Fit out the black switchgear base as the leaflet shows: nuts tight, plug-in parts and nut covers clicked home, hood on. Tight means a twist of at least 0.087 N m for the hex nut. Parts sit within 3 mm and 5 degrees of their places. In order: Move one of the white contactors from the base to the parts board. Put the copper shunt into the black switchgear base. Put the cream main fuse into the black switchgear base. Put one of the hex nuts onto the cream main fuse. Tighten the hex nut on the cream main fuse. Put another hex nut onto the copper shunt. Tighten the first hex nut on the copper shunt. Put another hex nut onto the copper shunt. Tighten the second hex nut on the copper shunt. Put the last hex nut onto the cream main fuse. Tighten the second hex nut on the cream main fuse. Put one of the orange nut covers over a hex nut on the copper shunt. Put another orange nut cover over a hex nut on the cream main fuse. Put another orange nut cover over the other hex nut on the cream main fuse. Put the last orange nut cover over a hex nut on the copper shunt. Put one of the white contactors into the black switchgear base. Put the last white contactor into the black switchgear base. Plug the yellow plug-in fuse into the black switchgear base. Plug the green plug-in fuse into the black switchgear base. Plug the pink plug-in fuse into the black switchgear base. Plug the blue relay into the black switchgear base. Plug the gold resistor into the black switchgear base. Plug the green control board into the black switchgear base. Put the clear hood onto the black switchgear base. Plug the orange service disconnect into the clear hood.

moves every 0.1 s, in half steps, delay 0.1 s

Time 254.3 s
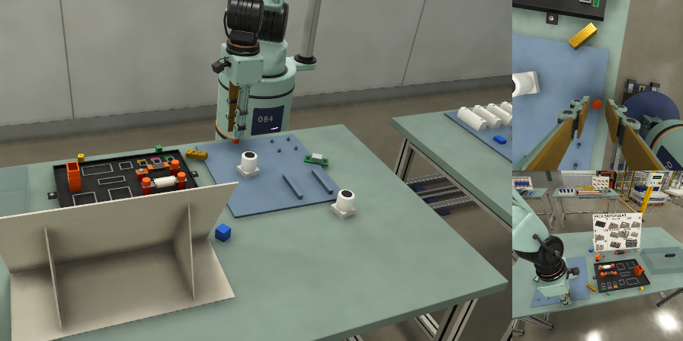C534 R502690586500600500461500592035e511498636

R500528500
R500516500
hold
hold
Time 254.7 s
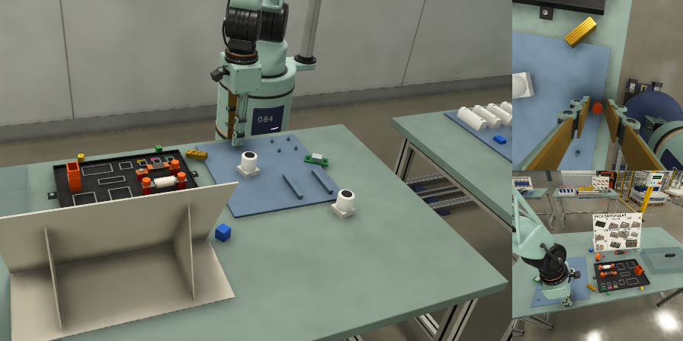C534 R502695586501600500462500592035e509501630

R500500500500500500465
hold
hold
hold
hold
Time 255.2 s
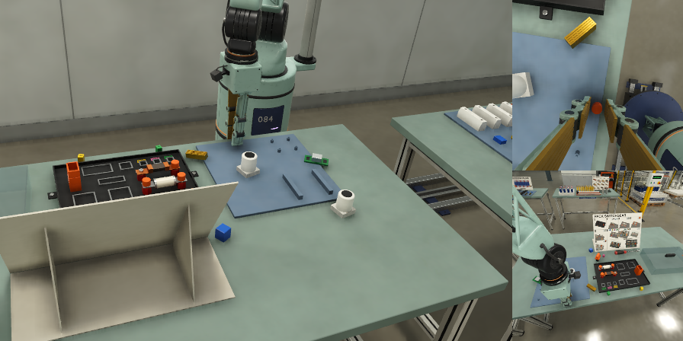C534 R502695586501600500462500592024e509501630

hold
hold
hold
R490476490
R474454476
